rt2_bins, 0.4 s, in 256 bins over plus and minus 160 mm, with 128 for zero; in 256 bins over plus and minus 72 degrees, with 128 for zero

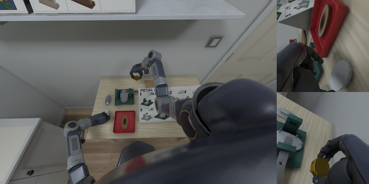R 574 -262 191, 0 0 -100, 65 76 0, 33, tips 14 22 124, 24 70 125, 6 71 125, -11 43 56, -22 41 51. L 443 86 52, 59 -26 -76, 40 92 0, 41, tips 15 -8 125, 15 -85 125, 7 -43 74, -10 -40 66, -22 -39 60. Base. Head -27 57. Camera 97 -33 788, 49 -25 -84, -46 -89 0

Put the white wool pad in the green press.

0 128 128 128 128 128 128 207 128 128 128 128 128 128 128 128 128 128 128 128 128 128 128 128 129 109 128 128 129 142 128 129 128 128 128 128 128 128 128 128 128 128 128 128 128 128 128 128 128 128
